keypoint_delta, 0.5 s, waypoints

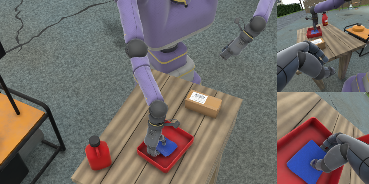R 2 1287 808, 21 95 21, -58 29 -76, 31, tips 27 16 106, 26 63 106, 7 63 106. L 328 1173 1234, -44 86 26, 50 -1 87, 20, tips 27 -16 106, 26 -52 107, 7 -52 107. Camera 2112, -5 75 66, 100 6 0

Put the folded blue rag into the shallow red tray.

R500499501497501497502499504t500500500i500499500m500499500 L500500500502500504498500496t500500500i500499500m500499500
